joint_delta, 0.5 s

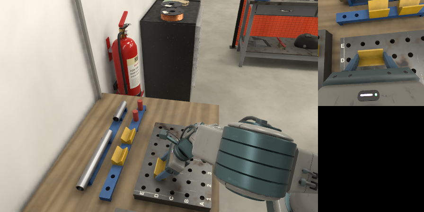R joints -39 54 -62 134 -59 -52 -112, 528 -76 907, 55 2 -83, 3 -100 0, 70. Torso joints 566. Base. Camera 407 406 1597, 19 -75 -63, -97 -23 -2

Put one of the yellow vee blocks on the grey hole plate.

R500508504502517495490490
